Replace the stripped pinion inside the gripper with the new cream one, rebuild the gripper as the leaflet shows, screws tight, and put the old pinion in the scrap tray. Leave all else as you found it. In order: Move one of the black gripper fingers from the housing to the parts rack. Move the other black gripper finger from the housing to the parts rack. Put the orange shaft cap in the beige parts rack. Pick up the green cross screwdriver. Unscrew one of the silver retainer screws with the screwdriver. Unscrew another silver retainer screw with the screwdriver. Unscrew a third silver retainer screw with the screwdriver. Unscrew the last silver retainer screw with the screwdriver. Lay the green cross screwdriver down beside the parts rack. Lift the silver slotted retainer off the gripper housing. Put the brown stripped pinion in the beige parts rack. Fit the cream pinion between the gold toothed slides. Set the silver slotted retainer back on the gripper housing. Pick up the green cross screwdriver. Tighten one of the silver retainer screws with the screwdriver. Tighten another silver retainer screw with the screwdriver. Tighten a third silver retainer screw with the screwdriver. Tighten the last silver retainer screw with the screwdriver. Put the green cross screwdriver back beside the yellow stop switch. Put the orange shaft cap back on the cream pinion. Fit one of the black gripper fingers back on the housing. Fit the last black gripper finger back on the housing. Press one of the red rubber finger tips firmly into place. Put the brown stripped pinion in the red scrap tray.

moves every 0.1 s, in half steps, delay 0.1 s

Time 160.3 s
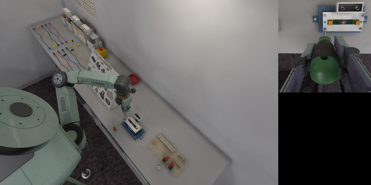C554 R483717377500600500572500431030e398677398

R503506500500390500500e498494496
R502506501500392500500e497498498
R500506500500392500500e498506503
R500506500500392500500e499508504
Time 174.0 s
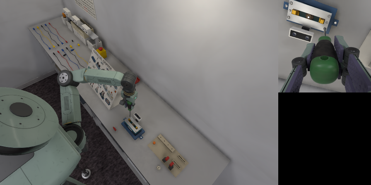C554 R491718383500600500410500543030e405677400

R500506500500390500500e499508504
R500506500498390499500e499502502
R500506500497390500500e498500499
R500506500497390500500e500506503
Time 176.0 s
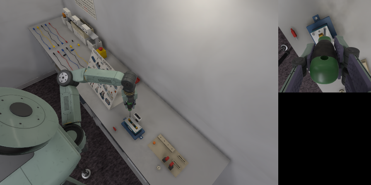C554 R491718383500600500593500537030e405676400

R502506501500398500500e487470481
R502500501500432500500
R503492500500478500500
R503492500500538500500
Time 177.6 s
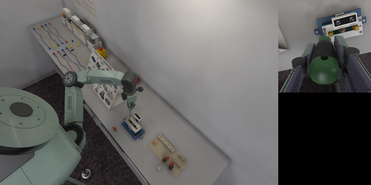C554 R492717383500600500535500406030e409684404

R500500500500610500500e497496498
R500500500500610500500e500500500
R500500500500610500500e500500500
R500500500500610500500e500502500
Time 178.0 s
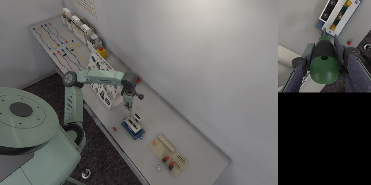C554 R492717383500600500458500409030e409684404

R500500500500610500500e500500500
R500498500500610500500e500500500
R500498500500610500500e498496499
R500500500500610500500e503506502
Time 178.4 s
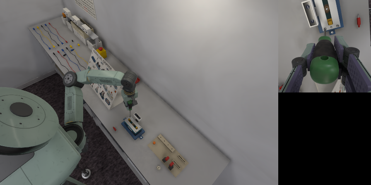C554 R492717383500600500406500466030e409685404

R500500500500610500500e502502501
R500500500499610502500e497494498
R500500500500604500500e498496499
R500508500500568500500
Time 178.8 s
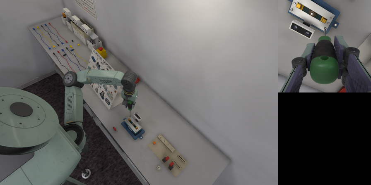C554 R492717383500600500410500543030e409684404

R500514500500526500500
hold
hold
R500506500
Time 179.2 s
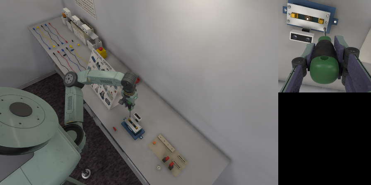C554 R491718383500600500420500560030e409686405

hold
R500506500500498500500
R500506500500484500500
R499506502500464500500
R499506502498434499500
R499506502500408500500e478454475
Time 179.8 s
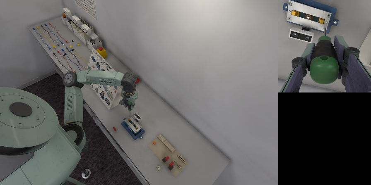C554 R491718383500600500414500551030e408684404

R500506500499396502500
R500506500499392502500e490474486
R500506500499392502500e500504503
R500506500500392500500e500504503
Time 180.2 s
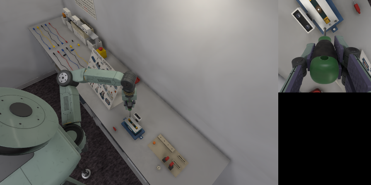C554 R491718383500600500401500484030e404676400

R500506500500392500500e498500499
R500506500500392500500e498500499
R500506500498388499500e500502500
R500506500498388499500e499504502
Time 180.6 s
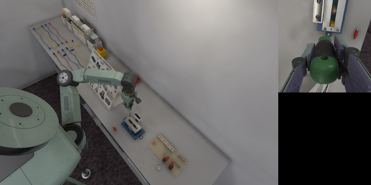C554 R491718383500600501440501420030e405676400

R500506500498392499500e499504502
R500506500498392499500e499504502
R501506498498392499500e500504503
R501506498498390499500e500506503
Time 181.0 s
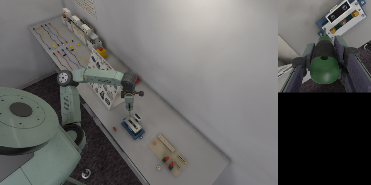C554 R491718383500600501512501401030e405676400

R503506500498392499500e499504502
R502506501498392499500e499506502
R502506501498392499500e498506503
R500506500500392500500e494498498
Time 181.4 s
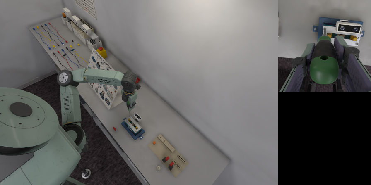C554 R491718383500600500579501438030e405676400

R501506498501390498500e496500499
R501506498501390498500e498508503
R502508501500390500500e497502500
R502508501498392499500e497504500
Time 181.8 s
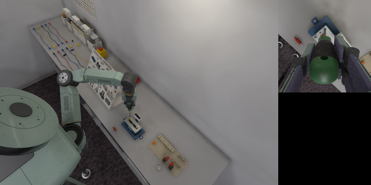C554 R491718383500600501599500510030e405676400

R502508501500390500500e495490494
R502506501500398500500e488470482
R502500501500434500500
R503492500501480498500
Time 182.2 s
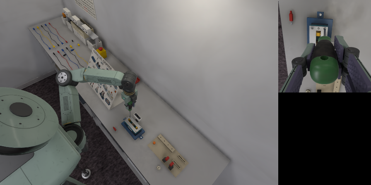C554 R491718383500600500565500576030e404673398

R503490500501538498500
R502494501501582498500
R500500500500606500500
R500502500500610500500
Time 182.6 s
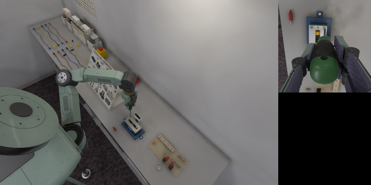C554 R492716383501600500578499563030e405675399

R500500500500608500500
R500500500502608501500e515526513
R500500500502612501500e510514507
R500498500500610500500e500500500
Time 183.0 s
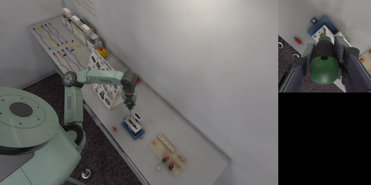C554 R492717383501600500599499488030e408685404

R500498500500608500500e495492497
R500500500500610500500e500500500
R500500500500612500500e500500500
R500500500500612500500e503506502
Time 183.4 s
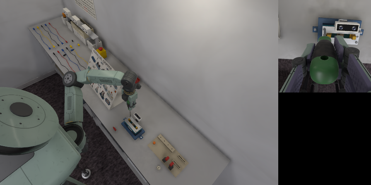C554 R492716383500600500562500421030e409684404

R500500500500610500500e500500500
R500500500500610500500e497494498
R500500500500612500500e500498500
R498500499500610500500e500502500
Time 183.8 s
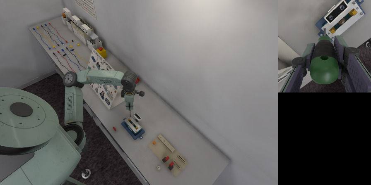C554 R492717383500600500486500401030e409684404

R500500500500612500500e498494496
R500498500500608500500e500500500
R500498500500608500500e502502501
R500502500500610500500e502502501
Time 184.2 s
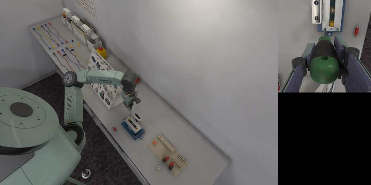C554 R492716383500600500420500440030e409684404

R500500500500610500500e500498500
R500500500500612500500e500498500
R500500500500610500500e498498499
R500502500500604500500e502504501
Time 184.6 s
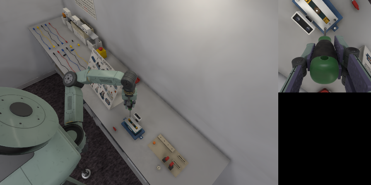C554 R492717383500600500401500515030e409685404

R500506500500564500500
R500512500500526500500
R500510500
R500506500500500500500
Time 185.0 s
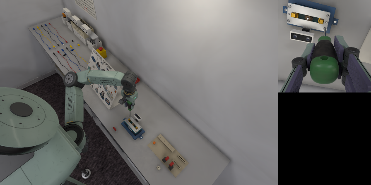C554 R491718383500600500420500560030e409686405

hold
hold
R500506500500484500500
R499506502500464500500
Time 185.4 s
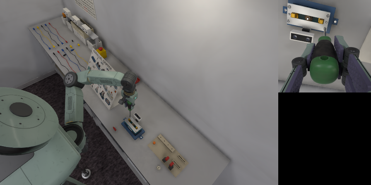C554 R491718383500600500420500560030e409686405

R499506502500434500500
R499506502500408500500e478452475
R500506500499394502500
R500506500499392502500e489474485
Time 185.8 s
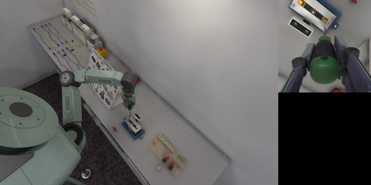C554 R491718383501600500401501514030e406680402

R500506500499388502500e500496497
R500506500499390502500e500504503
R500506500500390500500e499504502
R498506499500390500500e499504502
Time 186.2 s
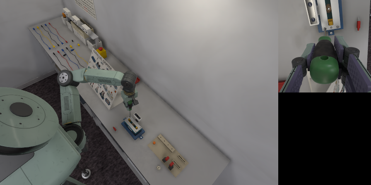C554 R491718383500600500420500440030e405676400

R500506500498390499500e499504502
R500506500498394499500e499504502
R500506500498392499500e500506503
R500506500498390499500e497498498
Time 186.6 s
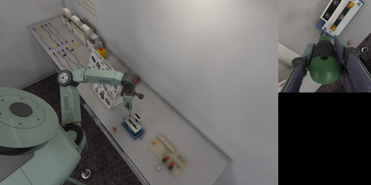C554 R491718383500600501484501401030e405676400

R500506500498390499500e497500500
R501506498498390499500e502508504
R503506500500392500500e500500500
R502506501498390499500e499504502
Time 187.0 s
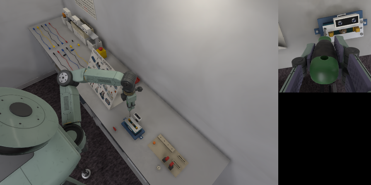C554 R491718383500600501557501418030e405676400

R502506501498390499500e498510506
R500506500500392497500e497504500
R501506498501392498500e497502500
R502506501501390498500e499508504
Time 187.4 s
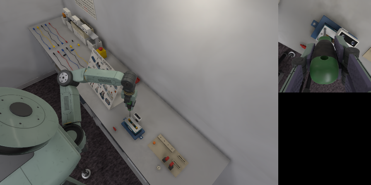C554 R491718383500600500598500482030e405676400

R502506501500392500500e497502500
R502506501498390499500e497504500
R500506500501390498500e491488491
R502506501500400500500
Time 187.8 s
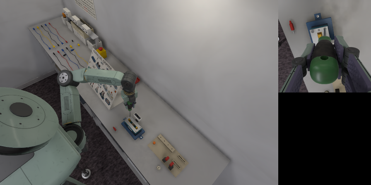C554 R491718383500600500583500555030e405676400

R502500501500434500500
R503492500500480500500
R503490500501538498500
R502494501501584498500
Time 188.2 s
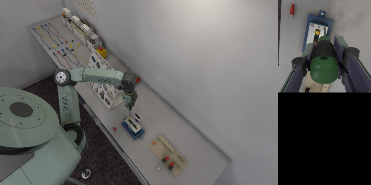C554 R491717383500600500560500580030e403671397

R500500500500606500500
R500502500500608500500
R501500498500610500500
R500500500502612501500e517528514
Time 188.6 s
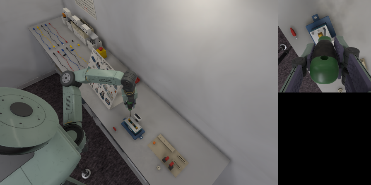C554 R492717383501600500598499518030e407681402

R500500500502610501500e505506503
R500498500500610500500e498496499
R500498500500610500500e498498499
R500500500500612500500e503506502
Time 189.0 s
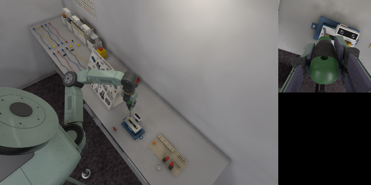C554 R492716383500600500581500442030e409684404

R500500500500608500500e500502500
R500500500500608500500e497494498
R500500500500610500500e500500500
R500500500500610500500e500500500
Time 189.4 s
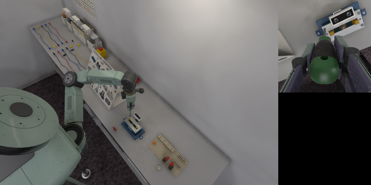C554 R492716383500600500516500401030e409684404

R500500500500608500500e497496498
R500498500500610500500e500500500
R500500500500612500500e500500500
R500500500500612500500e503504502
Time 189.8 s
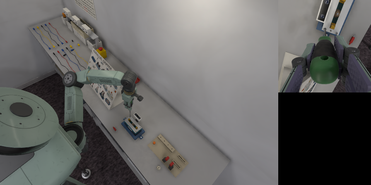C554 R492716383500600500441500420030e409684404

R500500500500608500500e502502501
R500500500500610500500e498494496
R500500500500612500500e501498498
R498498499500610500500e502502501
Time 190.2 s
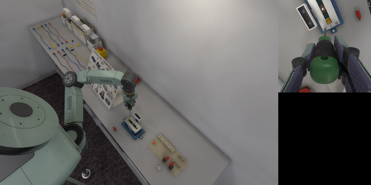C554 R492717383500600500401500486030e408684404

R500500500500610500500e502502501
R500502500500600500500e503504502
R500508500500568500500
R500512500
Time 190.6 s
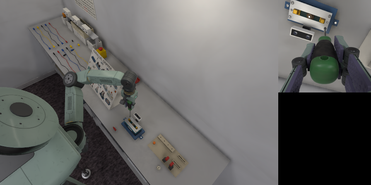C554 R492717383500600500417500556030e409685405

R500510500
hold
hold
R500506500500484500500
R499506502500464500500
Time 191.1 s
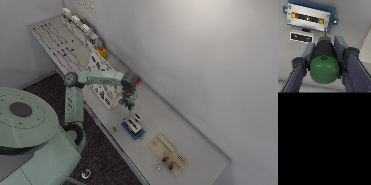C554 R491718383500600500420500560030e409687405

R499506502500434500500
R499506502499408502500e478452475
R500506500499394502500
R500506500499392502500e488470482
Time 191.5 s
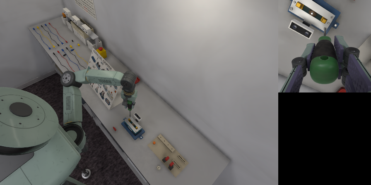C554 R491718383501600500402501522030e406681402

R500506500499390502500e500496497
R500506500499392502500e500500500
R500506500499390502500e499502502
R498506499500392500500e499508504
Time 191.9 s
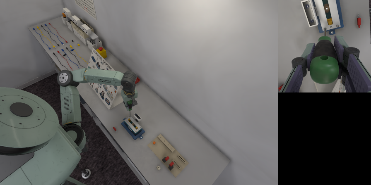C554 R491718383500600500415500448030e405676400

R500506500500388500500e499502502
R500506500497390500500e499502502
R500506500497392500500e499508504
R500506500498392499500e497502500
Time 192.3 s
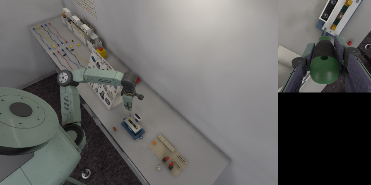C554 R491718383500600501475501403030e405676400

R500506500498390499500e499504502
R501506498498390499500e499510504
R501506498498392499500e499504502
R501506498498392499500e499504502
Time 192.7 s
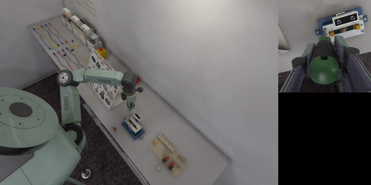C554 R491718383500600501550501413030e405677400

R500506500498392499500e494498498
R502506501498390499500e496502499
R502506501498390499500e499510504
R503506500500388500500e499504502
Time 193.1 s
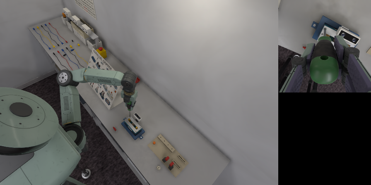C554 R491717383500600500596500471030e405676399

R501506498501388498500e496500499
R500506500501390498500e494502501
R502506501500392497500e492496497
R502506501498398499500
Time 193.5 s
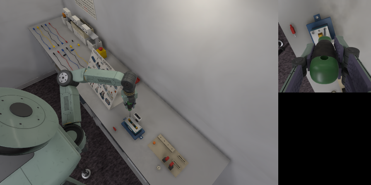C554 R491717383500600500588500547030e405676399

R503500500500432500500
R503492500501480498500
R503490500501538498500
R502494501500582500500e515548530
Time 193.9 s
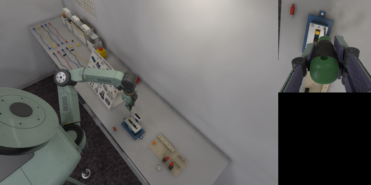C554 R491717383500600500558500581030e404671397

R500500500500604500500
R502502501500610500500e519544525
R500500500500610500500
R498498499500612500500e512520511
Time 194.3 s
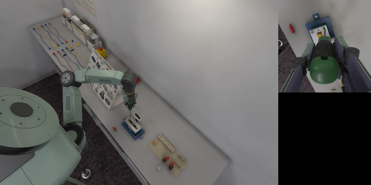C554 R492716383500600500596500528030e407681402

R500500500500610500500e507510505
R500500500502612501500e502502501
R500500500500610500500e502502501
R500500500500610500500e500500500
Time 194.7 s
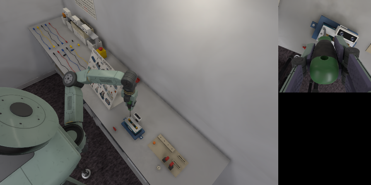C554 R492716383500600500587500451030e409684404

R500500500500610500500e498498499
R500500500500612500500e498498499
R500500500500610500500e497500500
R500500500500610500500e497500500
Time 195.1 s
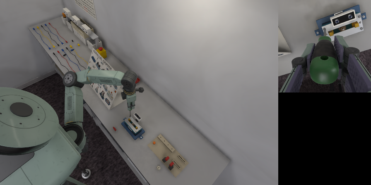C554 R492716383500600500526500403030e409684404

R500500500500608500500e498498499
R500498500500610500500e503506502
R500498500500612500500e502502501
R500500500500610500500e497494498
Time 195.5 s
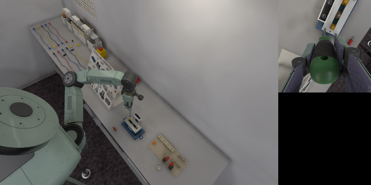C554 R492716383500600500449500414030e409685404

R500500500500610500500e500500500
R500500500500612500500e500500500
R500500500500612500500e503506502
R500500500500610500500e502502501
